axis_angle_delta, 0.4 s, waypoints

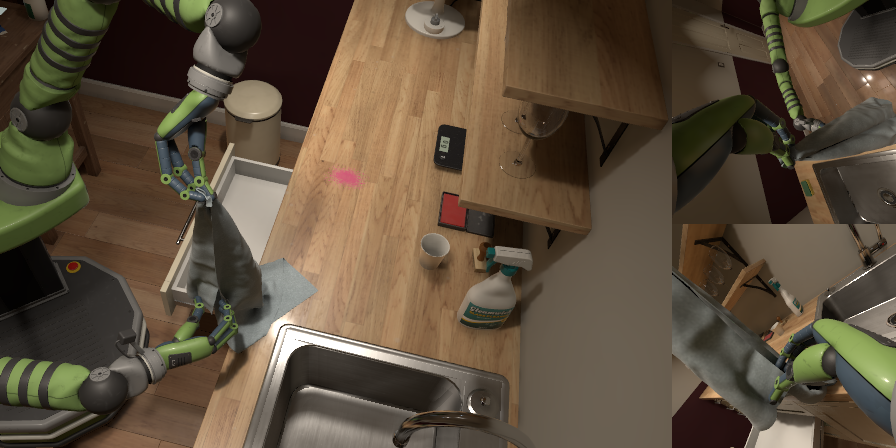R 615 360 1050, -70 66 -26, 69 73 0, 35, tips 15 16 146, 23 66 144, 6 66 144. L 619 375 1386, 64 -8 -76, 41 87 26, 0, tips 14 -32 146, 26 -43 144, 6 -45 144. Camera 1200 160 2098, -48 40 -79, 54 84 10

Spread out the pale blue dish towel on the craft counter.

right position: 0.5 0.2 -0.2; gripper: 5.0; thumb: 0.0 -0.8 -0.1; index: 0.0 0.7 0.0; middle: 0.0 0.8 0.0
left position: 0.0 0.0 0.0; thumb: 0.3 -3.1 -0.5; index: -0.9 1.7 -1.1; middle: -0.1 1.1 -0.6
